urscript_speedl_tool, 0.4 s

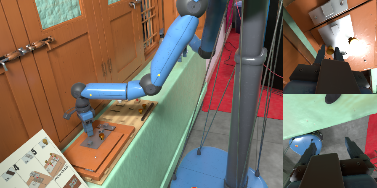R 234 658 1740, 0 100 0, 47 0 88, 94. L -322 718 1007, 0 100 0, 54 0 -84, 31. Base. Camera 791, -4 47 88, 100 9 0

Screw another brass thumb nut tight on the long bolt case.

speedl(in_tool([0.000, 0.000, 0.000, 0.00, 0.00, 0.00]), a=5) # right
rq_move(0) # right
speedl(in_tool([0.000, 0.001, 0.001, 0.00, 0.00, -2.17]), a=5) # left
rq_move(172) # left
set_base([0.000, 0.000, 0.000])
